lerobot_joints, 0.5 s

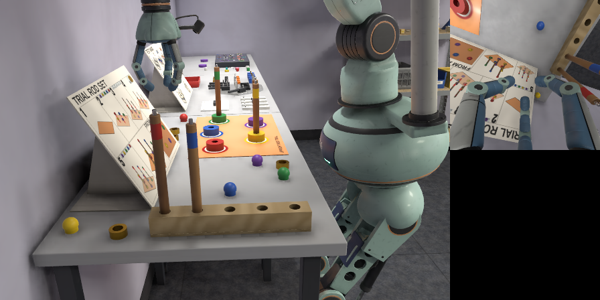R joints -22 23 86 -3 64 -57, 487 200 267, 0 0 -100, 17 98 0, 39, tips 0 -28 146, 24 14 147, -24 14 146. Torso joints 285. Base. Camera 347 1066 433, 1 -94 -35, -100 0 -4
{"j1.pos": -22.4, "j2.pos": 23.0, "j3.pos": 85.8, "j4.pos": -2.9, "j5.pos": 64.2, "j6.pos": -56.5, "grip.pos": 28, "thumb_x.pos": 0.0, "thumb_y.pos": -28.0, "thumb_z.pos": 146.4, "index_x.pos": 23.7, "index_y.pos": 13.9, "index_z.pos": 146.5, "middle_x.pos": -24.1, "middle_y.pos": 13.7, "middle_z.pos": 146.4, "t1.pos": 284.6, "forward.pos": 0.0, "left.pos": 0.0, "turn_left.pos": 0.0}

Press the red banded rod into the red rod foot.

{"j1.pos": -29.0, "j2.pos": 25.8, "j3.pos": 74.0, "j4.pos": -3.6, "j5.pos": 73.6, "j6.pos": -46.8, "grip.pos": 28, "thumb_x.pos": 0.0, "thumb_y.pos": -28.4, "thumb_z.pos": 146.4, "index_x.pos": 23.6, "index_y.pos": 13.7, "index_z.pos": 146.3, "middle_x.pos": -24.2, "middle_y.pos": 13.7, "middle_z.pos": 146.3, "t1.pos": 284.7, "forward.pos": -0.1, "left.pos": -0.1, "turn_left.pos": 0.0}
